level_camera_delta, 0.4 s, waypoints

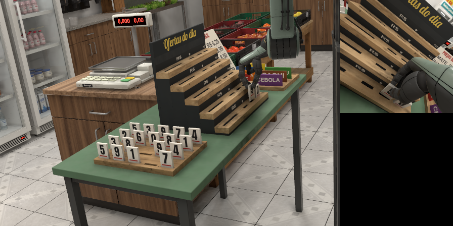R 272 509 1754, -4 100 2, -84 -4 54, 3, tips 20 45 149, 30 68 150, 8 68 149, -13 52 68. Base. Camera 1391, -4 32 95, 99 13 0

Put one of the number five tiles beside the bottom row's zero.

R501503501499495502497t502511497i499493498m500495498r500500500
